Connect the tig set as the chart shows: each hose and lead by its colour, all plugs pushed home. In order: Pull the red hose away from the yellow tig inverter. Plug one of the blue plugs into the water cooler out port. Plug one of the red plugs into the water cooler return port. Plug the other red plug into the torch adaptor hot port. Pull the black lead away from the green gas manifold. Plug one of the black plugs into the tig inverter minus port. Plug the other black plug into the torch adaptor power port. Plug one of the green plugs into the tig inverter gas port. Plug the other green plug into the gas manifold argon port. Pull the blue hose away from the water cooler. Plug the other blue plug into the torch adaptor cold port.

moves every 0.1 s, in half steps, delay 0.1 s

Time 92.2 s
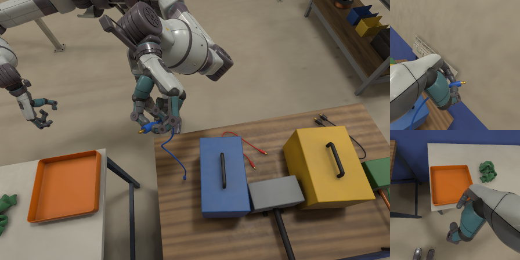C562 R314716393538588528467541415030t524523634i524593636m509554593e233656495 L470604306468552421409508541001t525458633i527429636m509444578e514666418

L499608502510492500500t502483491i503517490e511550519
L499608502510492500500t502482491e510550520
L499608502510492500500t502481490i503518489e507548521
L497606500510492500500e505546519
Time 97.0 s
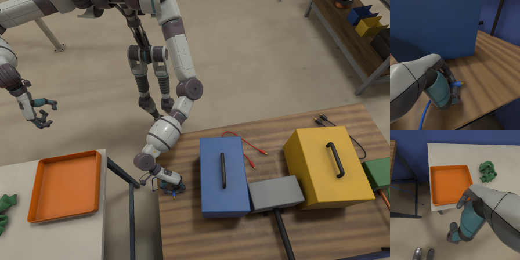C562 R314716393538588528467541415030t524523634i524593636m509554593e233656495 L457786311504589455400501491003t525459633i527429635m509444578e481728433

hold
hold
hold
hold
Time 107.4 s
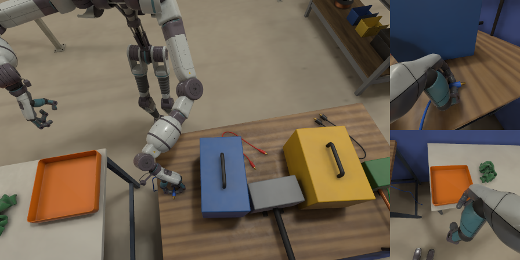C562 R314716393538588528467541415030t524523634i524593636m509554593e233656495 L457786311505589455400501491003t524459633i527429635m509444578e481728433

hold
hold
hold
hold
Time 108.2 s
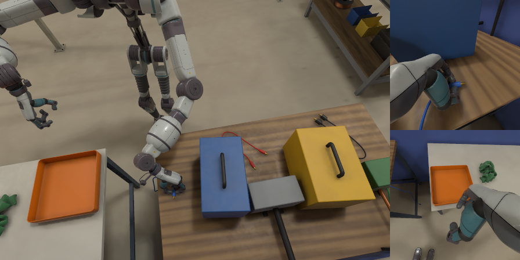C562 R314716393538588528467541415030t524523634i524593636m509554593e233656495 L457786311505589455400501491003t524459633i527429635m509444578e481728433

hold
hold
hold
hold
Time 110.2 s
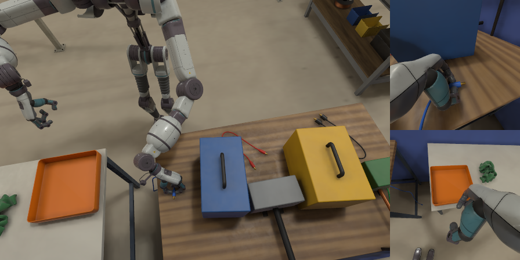C562 R314716393538588528467541415030t524523634i524593636m509554593e233656495 L457786311505589455400501491003t524459633i527429635m509444578e481728433

hold
hold
hold
hold
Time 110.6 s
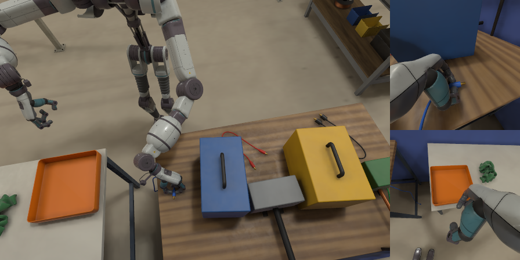C562 R314716393538588528467541415030t524523634i524593636m509554593e233656495 L457786311505589455400501491003t524459633i527429635m509444578e481728433

hold
hold
hold
hold
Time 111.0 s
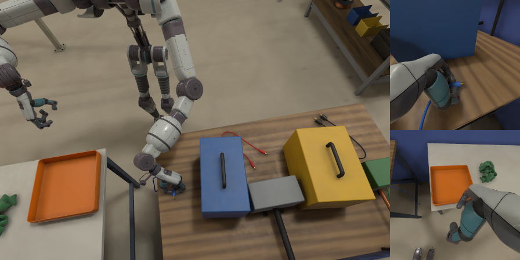C562 R314716393538588528467541415030t524523634i524593636m509554593e233656495 L457786311505589455400501491003t524459633i527429635m509444578e481728433

hold
hold
hold
hold
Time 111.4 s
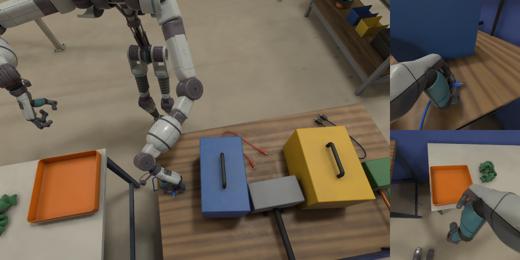C562 R314716393538588528467541415030t524523634i524593636m509554593e233656495 L457786311505589455400501491003t524459633i527429635m509444578e481728433

hold
hold
hold
hold
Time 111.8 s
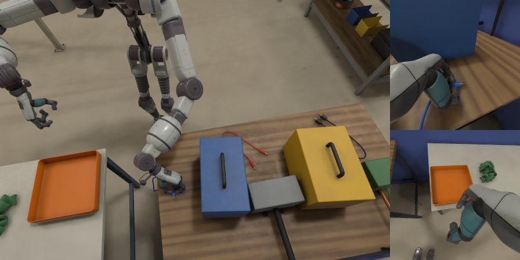C562 R314716393538588528467541415030t524523634i524593636m509554593e233656495 L457786311505589455400501491003t524459633i527429635m509444578e481728433

hold
L500478500e511490496
L498456499e518486494
L498442496t502490495e516484492
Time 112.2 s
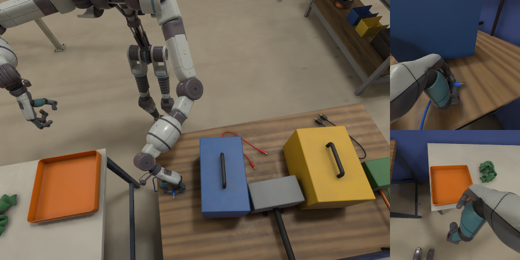C562 R314716393538588528467541415030t524523634i524593636m509554593e233656495 L457785311505589455400501491003t524459633i527429635m509444578e481727433

L498446499e512488494
L498444499499500502500t502489495i502510495e512486494
L497446498t501487494i502512494e511486493
L495446496500502500500t501485493i503514493e509486492
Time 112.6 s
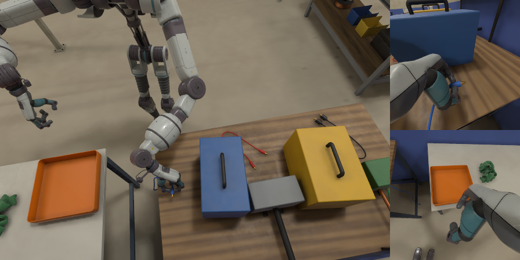C562 R314716393538588528467541415030t524523634i524593636m509554593e233656495 L457773310504589454400500491003t525459633i527429635m509444578e484724432

L494444495500502500500i502513493e509486489
L493426492497502500500t501488494i502511494e508480486
L492412494497502500500t501490496i502508496e508474483
L491402493497502500500t501488495i502510495e508470481
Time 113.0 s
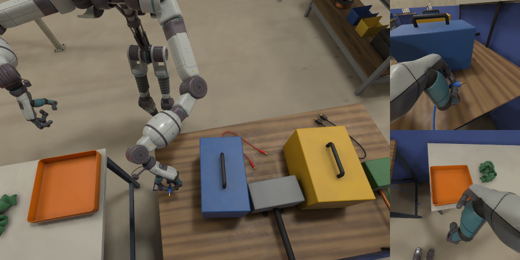C562 R314716393538588528467541415030t524523634i524593636m509554593e233657495 L455760309503588453400500492002t524459633i527429635m509444578e486721429

L489398491496502502500t501486493i502512493e505466478
L486398489496502502500t502484492i503514492e501466476
L483394486496504502500t502482491i503516491e498462473
L481400488496504502500t503480490i503518490e495464473
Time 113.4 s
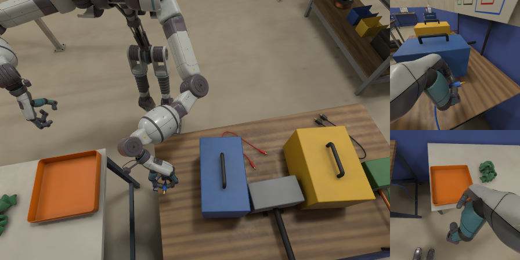C562 R314716393538588528467541415030t524523634i524593636m509554593e233656495 L453738307502586450400499494002t524459633i528429635m509444578e488714425

L481394485493504502500e494462472
L480394484492504501500t504482491i497514492e489458471
L477396484492504501500t504486494i502512495m500500499e487458472
L476394481493506502500t504487494i502510495e487456472
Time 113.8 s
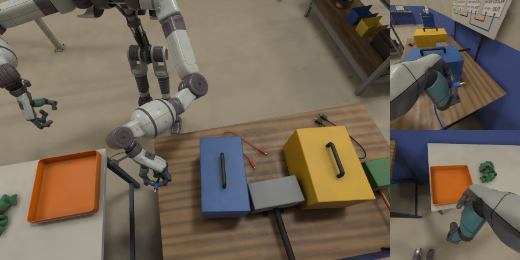C562 R314716393538588528467541415030t524523634i524593636m509554593e233656495 L449717304499584446400497497002t523459633i527430635m509444578e486706420

L476396481493506502500t504485493i503512493e485454470
L476394481490506503500t504483492i503514492m500500501e484452472
L475392480490506503500t504481491i503516491e481450472
L475392480490506503500t504480490i501518489e479448471
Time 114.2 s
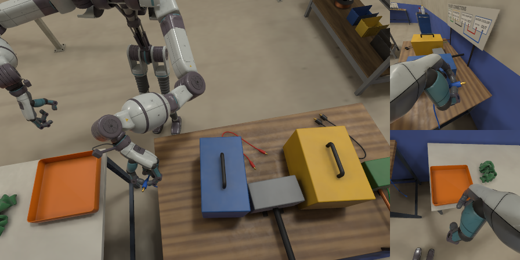C562 R314716393538588528467541415030t524523634i524593636m509554593e233656495 L444697301496581442400496500002t524459633i529429636m509444577e483697414

L475394480492506504500t504479489i502519488e478446473
L478390480490506503500i504519489e479444476
L479386481489506504500e479440476
L481392482492504504500e477440477
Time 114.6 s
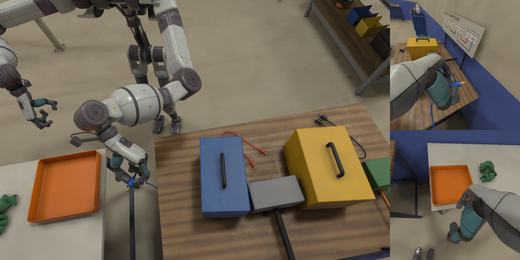C562 R314716393538588528467541415030t524523634i524593636m509554593e233656495 L438671295492577436400494506002t524458633i528429636m509443578e479685408

L484390482492504504500e476438479
L485386483492506504500e476434481
L487388484492506504500e478434483
L488392486493506502500e477432484
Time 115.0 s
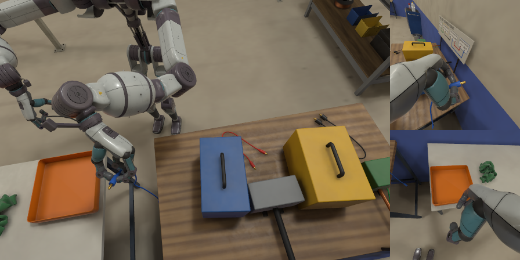C562 R314716393538588528467541415030t524523634i524593636m509554593e233656495 L435647291487573432401491510002t524458633i527429636m509443578e473672403

L490390484493504502500e476430486
L490384487492504504500e475424490
L491390488492504504500e475426493
L496390489493504502500e478424495
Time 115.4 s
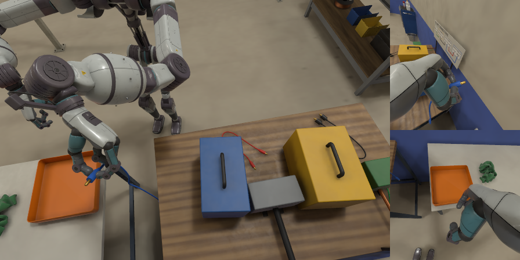C562 R314716393538588528467541415030t524523634i524593636m509554593e233656495 L432627288484570430401490513002t524458633i527429636m509443578e468656400

L497398488493504502500
L501414488495504503500
L503432490495504503500
L509458492496504502500
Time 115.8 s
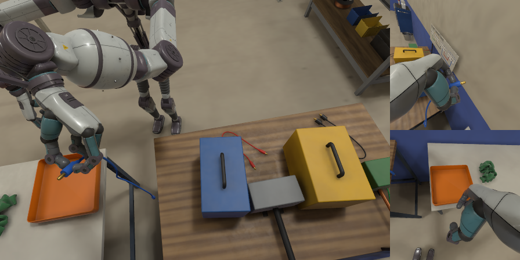C562 R314716393538588528467541415030t524523634i524593636m509554593e233657495 L431602285479566428402488517002t524458633i527429636m509443578e463641400

L513482493494504501500
L521494493496504502500
L525498494496504502500
L529496495496504502500
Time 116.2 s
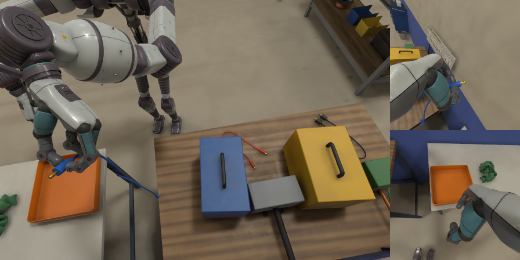C562 R314716393538588528467541415030t524523634i524593636m509554593e233657495 L433597283476564427403487520002t524458633i527429636m509443578e463638400

L532496498496504502500
L536496500
L537498501499504502500e533504506
L540500501
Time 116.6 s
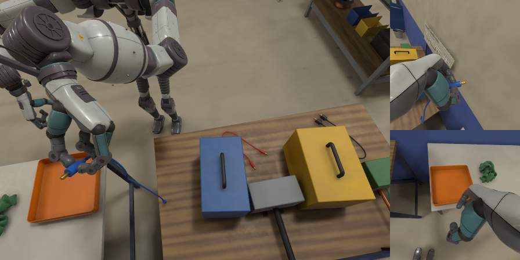C562 R314716393538588528467541415030t524523634i524593636m509554593e233656495 L440596283474562426404487523002t524458633i527429636m509443578e468640400

L543500501499502502500
L540502501499504502500
L540502501
L539498505500502500500
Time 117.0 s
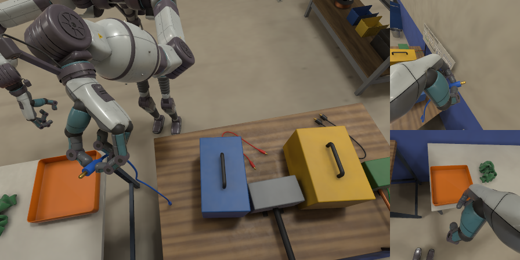C562 R314716393538588528467541415030t524523634i524593636m509554593e233656495 L448596283471561426404486525002t524458633i527429636m509443578e475642401

L538498507500502500500
L535500504
L533500503500502500500
L529500502
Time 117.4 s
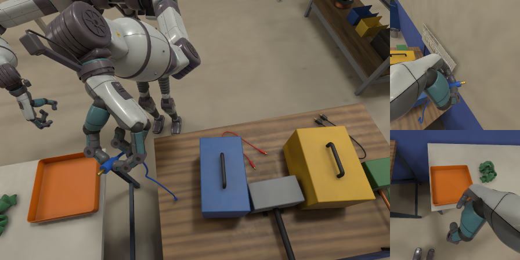C562 R314716393538588528467541415030t524523634i524593636m509554593e233656495 L456596284470561426405486527002t524458633i527429636m509443578e480643403

L524500501
L516500502
L513500503
L509500502
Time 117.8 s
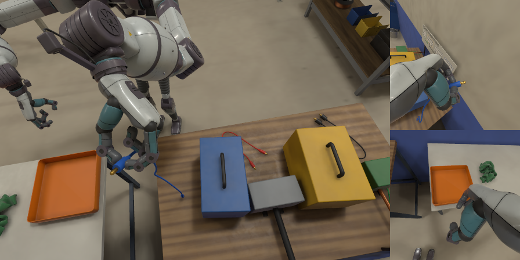C562 R314716393538588528467541415030t524523634i524593636m509554593e233656495 L462596284470561426405486527002t524458633i527429636m509443578e483644403

L506500502
Le509496502
hold
L500498500
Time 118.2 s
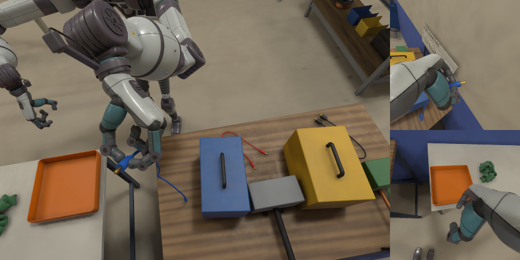C562 R314716393538588528467541415030t524523634i524593636m509554593e233656495 L463596284470561426405486527002t524458633i527429636m509443578e485644404

hold
hold
L500500500
hold
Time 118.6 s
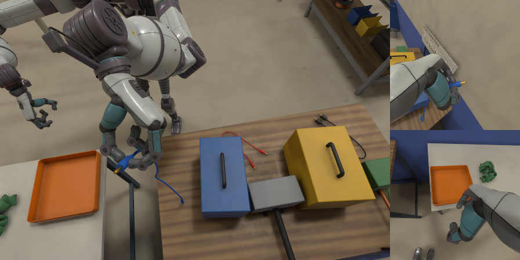C562 R314716393538588528467541415030t524523634i524593636m509554593e233656495 L463596284470561426405486527002t524458633i527429636m509443578e485644404

hold
hold
hold
hold
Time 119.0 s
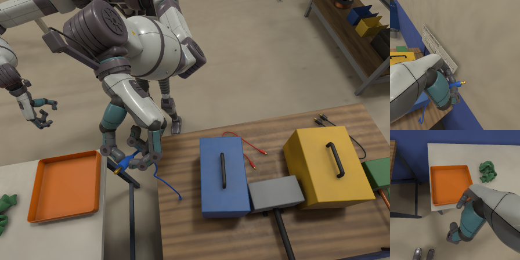C562 R314716393538588528467541415030t524523634i524593636m509554593e233656495 L463596284470561426405486527002t524458633i527429636m509443578e485644404

hold
hold
hold
hold
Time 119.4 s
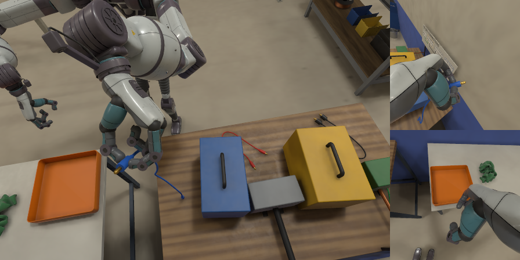C562 R314716393538588528467541415030t524523634i524593636m509554593e233656495 L463596284470561426405486527002t524458633i527429636m509443578e485644404

hold
hold
hold
hold
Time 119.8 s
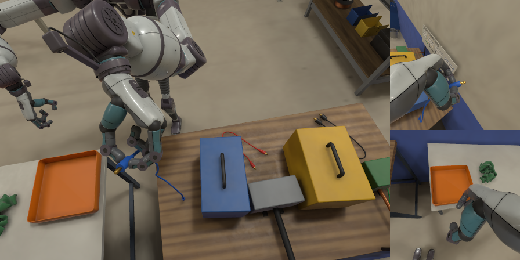C562 R314716393538588528467541415030t524523634i524593636m509554593e233656495 L463596284470561426405486527002t524458633i527429636m509443578e485644404

hold
L489508524497504500500
L476514547493508502500
L471520559490510503500
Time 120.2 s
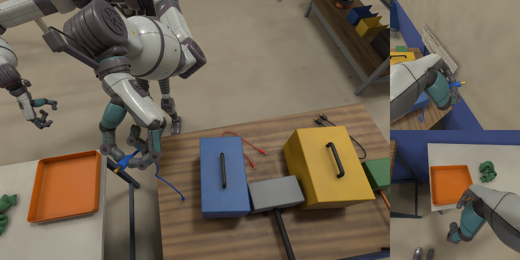C562 R314716393538588528467541415030t524523634i524593636m509554593e233656495 L462596286469560426405486528002t524458633i527429636m509443578e486646404

L471518563490512503500
L471524563492512504500
L469528562493512505500e530556516
L470534561495512503500e531554519
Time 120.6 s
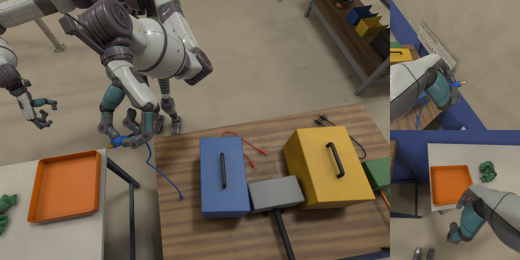C562 R314716393538588528467541415030t524523634i524593636m509554593e233656495 L456600297463554424407487535002t524458633i527429636m509443578e492659406

L472538562496514502500e530556521
L474548566498516503500e529564525
L473558570498518503500e532570530
L472564572499520502500e532570533
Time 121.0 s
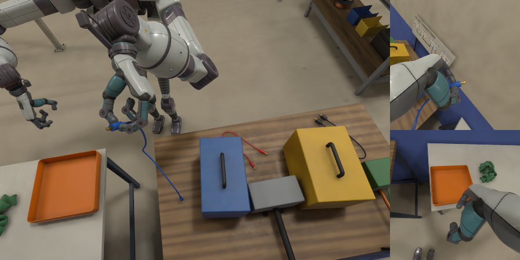C562 R314716393538588528467541415030t524523634i524593636m509554593e233656495 L449608312454549426412486545002t524458633i527429636m509443578e499672411

L474568571502518501500e533568536
L478570570503516502500
L484570569504514501500
L488574567508514499500
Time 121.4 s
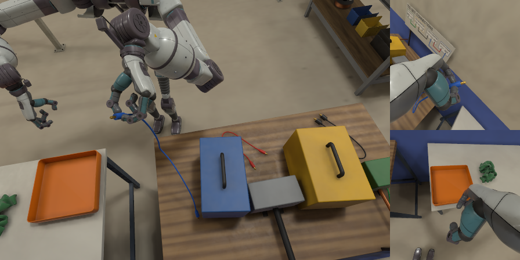C562 R314716393538588528467541415030t524523634i524593636m509554593e233656495 L443622327445548431418486555002t524458633i527429636m509443578e505686418

L491576567511512499500e532550540
L498576564513508500500e532544540
L503576564516506500500e529542541
L506576563517506498500e532534543
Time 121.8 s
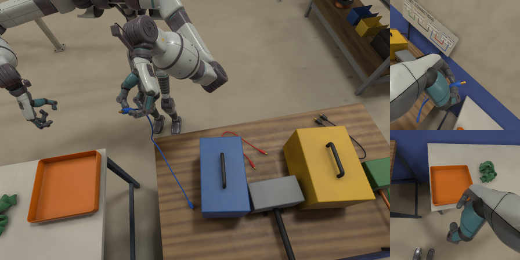C562 R314716393538588528467541415030t524523634i524593636m509554593e233657495 L442638342440551438422482560002t524458633i527429636m509443578e512698427

L507576562517504498500e565506553
L509580560518504496500e590480563
L510578561520504498500e596466565
L513578561518504499500e582472564
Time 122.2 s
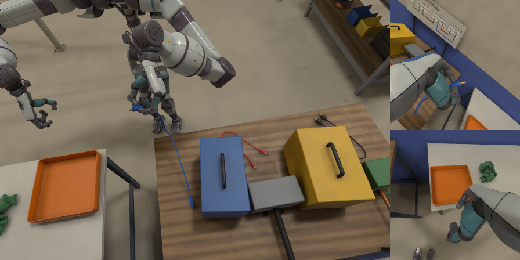C562 R314716393538588528467541415030t524523634i524593636m509554593e233656495 L443655355440558446423477560002t524458633i527429636m509443578e524700438

L515582558520504498500e560494563
L518584552518502496500e544508560
L521582547518498496500e538512558
L528586545518496496500
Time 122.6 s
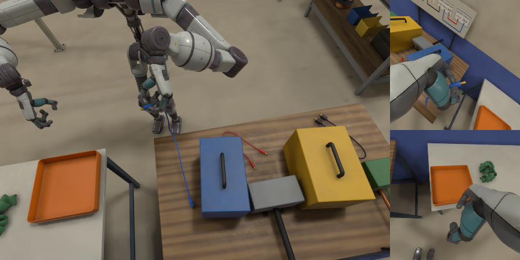C562 R314716393538588528467541415030t524523634i524593636m509554593e233656495 L446671367440565454424471558002t524458633i527429636m509443578e538698452

L533584542518496496500
L537582537518494496500t505479490i504519488m500501500
L541584532518492496500
L541584529517490498500e534494560
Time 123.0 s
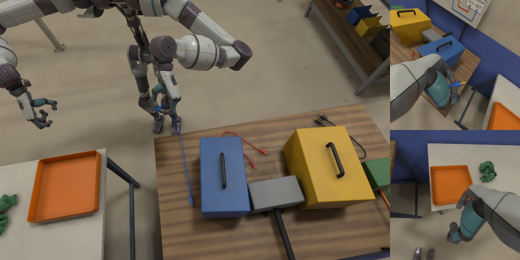C562 R314716393538588528467541415030t524523634i524593636m509554593e233656495 L453690376443571460421466551001t524458633i527429636m509444578e545701465

L541584529515490497500
L542584531517492495500
L542584531517492498500
L543584529517490498500t504481491i504518489
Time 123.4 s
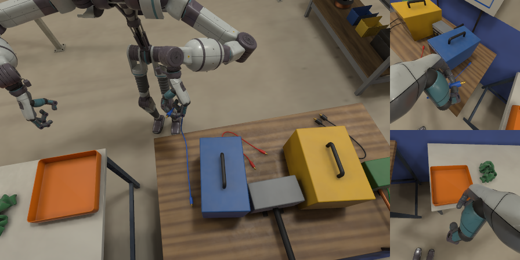C562 R314716393538588528467541415030t524523634i524593636m509554593e233656495 L462708383446577465418462542001t525458633i527429636m509444578e552699478

L543584529517490498500t503485493i503514491m500499499
L544582525514490498500t503486494i502513492e523482546
L544578519514490498500t503487495i502512493
L543570513511490499500t503489496i502510495
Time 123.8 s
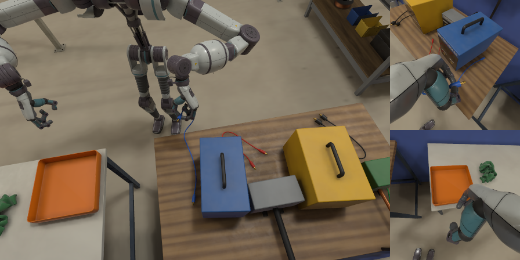C562 R314716393538588528467541415030t524523634i524593636m509554593e233656495 L471726389449581470415458531002t525459633i527429636m509444578e557697490

L541562509510490497500t503487494i502512493
L541560507508490496500t503485493i503514492m500501501e502510527
L542560505508488496500t503483492i503516490e496522525
L543558501507488498500t503485494i503514492
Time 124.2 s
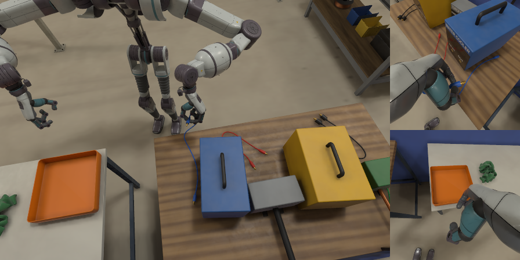C562 R314716393538588528467541415030t524523634i524593636m509554593e233656495 L480740392452583473413457522002t525459633i527429636m509444578e559696496

L544558499507486498500t503483492i500517490
L544556496507486498500t504485493i498514492
L544558496507488498500i499514492
L544558496507488498500i497514491
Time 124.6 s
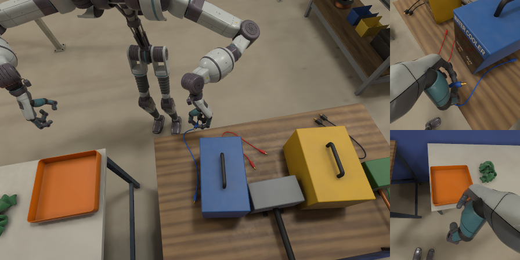C562 R314716393538588528467541415030t524523634i524593636m509554593e233656495 L489753391455585473411457512001t524459634i533430635m509444578e558700500

L544556496507486495500t504487494i497512493
L544556496505486497500t504489495i501510495e495510503
L544554496507486498500t503486494i502512494
L541550497507488498500t503484492i503514492
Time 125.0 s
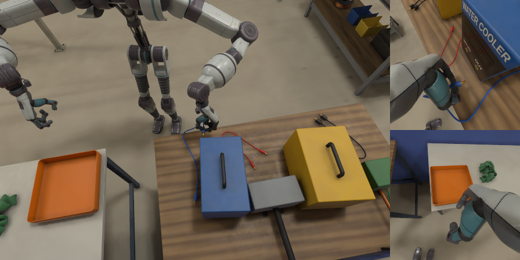C562 R314716393538588528467541415030t524523634i524593636m509554593e233656495 L499765391459587473409458501002t526459634i527429635m509444578e557702502

L534544496504490498500t503482491i503515491
L525530497502492497500t503480490i503517490
L516518500t504479489i499520487
L506508499501498498500t505481490i498518489
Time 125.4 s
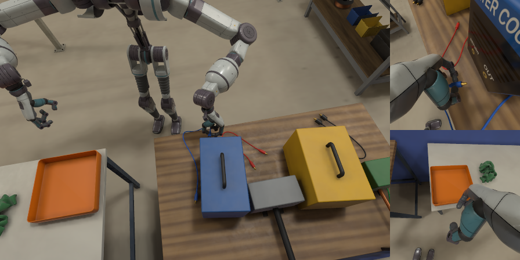C562 R314716393538588528467541415030t524523634i524593636m509554593e233656495 L506774390462589474409459493001t525458634i534430635m509444578e556705503

Lt505485493i502514492m500499499
Lt503489495i502510495m500499498
Lt502490495i501509495m500500499
hold
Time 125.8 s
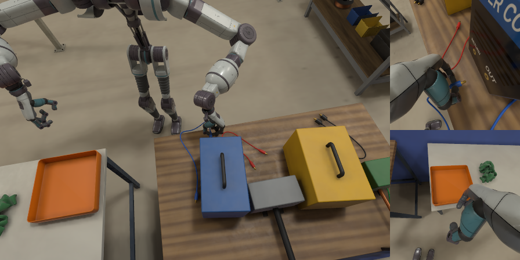C562 R314716393538588528467541415030t524523634i524593636m509554593e233656495 L507775390463589474409460492002t526459634i529429636m509444577e556706503

Lm500500501
hold
hold
hold
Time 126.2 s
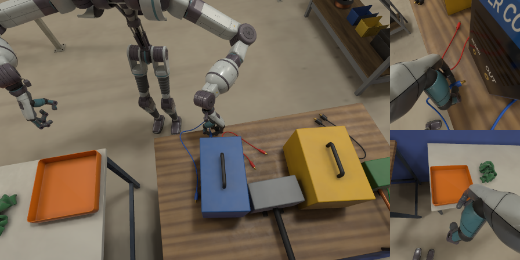C562 R314716393538588528467541415030t524523634i524593636m509554593e233656495 L507775390463589474409460492002t526459633i527429636m509444578e556706502

hold
L500500480498504503500
L500498462497508508500
L500498454495508509500
L498498458497508508500t501488495i502511494
L498500468498506506500t502486494i503513493
